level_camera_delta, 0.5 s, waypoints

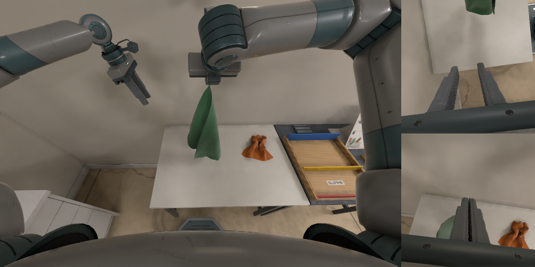R 32 266 451, -2 71 70, 100 0 2, 2. L -242 374 486, 26 97 1, 2 1 -100, 36. Base. Head 0 52. Camera 828, 0 79 61, 100 0 0

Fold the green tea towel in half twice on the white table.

R500500500500500500499 L500500500 B500500500 E500500
